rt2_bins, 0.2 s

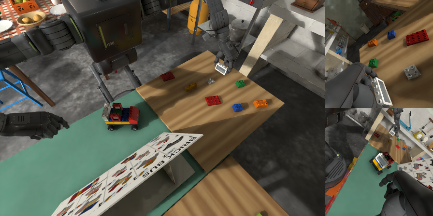R 368 -405 114, 0 0 -100, 17 98 0, 51, tips 15 1 124, 15 92 125, 6 43 74, -10 40 66, -22 39 59. L 466 376 43, 0 0 -100, -100 -6 0, 39, tips 15 -8 124, 15 -81 125, 7 -44 71, -10 -40 63, -21 -39 56. Base. Camera 768 -229 592, -44 32 -84, 59 80 -1

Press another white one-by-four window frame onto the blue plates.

0 128 128 128 128 128 128 119 128 128 128 128 128 128 128 128 128 128 128 128 128 128 128 127 117 141 128 128 125 191 128 127 128 128 129 128 128 128 127 128 128 127 128 128 127 128 128 128
